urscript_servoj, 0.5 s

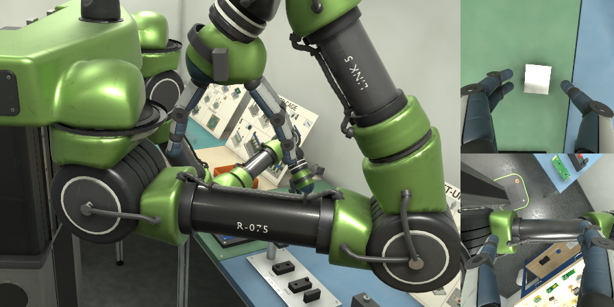R joints 16 85 132 -1 108 -8, 234 -246 1433, 11 8 -99, 98 -19 9, 126, tips 0 -73 146, 12 74 147, -12 74 147. L joints 42 24 87 45 -105 78, 552 530 899, 26 11 -96, 38 -93 0, 76, tips 0 47 145, 12 -46 147, -12 -46 147. Torso joints 619. Base. Camera 193 -786 1661, 7 91 -40, 100 -5 6
servoj([0.2834, 1.4804, 2.3032, -0.0249, 1.8912, -0.1459]) # right
rq_move(0) # right
set_thumb([0.000, -0.073, 0.146]) # right
set_index([0.012, 0.074, 0.147]) # right
set_middle([-0.012, 0.074, 0.147]) # right
servoj([0.7400, 0.4107, 1.5116, 0.7824, -1.8395, 1.3620]) # left
rq_move(101) # left
set_thumb([0.000, 0.047, 0.145]) # left
set_index([0.012, -0.046, 0.147]) # left
set_middle([-0.012, -0.046, 0.147]) # left
set_torso([0.619])
set_base([0.000, 0.000, 0.0000])

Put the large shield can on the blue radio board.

servoj([0.2831, 1.4806, 2.3047, -0.0246, 1.8908, -0.1457]) # right
set_thumb([0.000, -0.074, 0.146]) # right
servoj([0.7400, 0.4069, 1.4966, 0.7805, -1.8256, 1.3408]) # left
rq_move(113) # left
set_thumb([0.000, 0.042, 0.145]) # left
set_index([0.012, -0.041, 0.147]) # left
set_middle([-0.012, -0.041, 0.147]) # left
set_base([0.000, 0.000, -0.0002])
